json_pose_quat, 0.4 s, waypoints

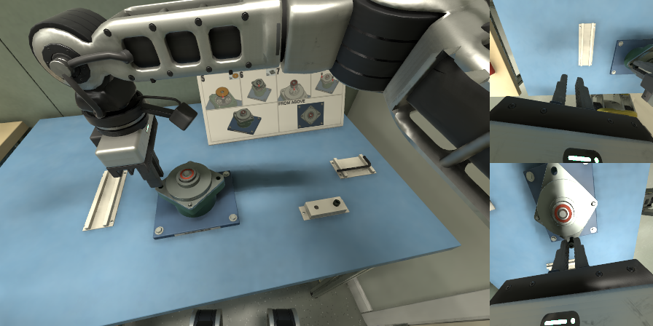R 337 159 108, 0 0 -100, -98 -18 0, 11. L 318 362 225, 0 0 -100, -8 -100 0, 17. Base. Camera 118 0 391, 66 0 -75, -1 -100 0
{"right": {"position": [0.337, 0.159, 0.108], "rotation": [0.001, -0.767, 0.642, -0.002], "gripper": 0.011}, "left": {"position": [0.318, 0.362, 0.225], "rotation": [0.000, -0.999, 0.041, -0.002], "gripper": 0.017}, "base": [0.000, 0.000, 0.000]}

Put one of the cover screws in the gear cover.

{"right": {"position": [0.335, 0.158, 0.105], "gripper": 0.000}, "left": {"position": [0.319, 0.362, 0.225], "rotation": [0.001, -0.999, 0.040, -0.001]}}
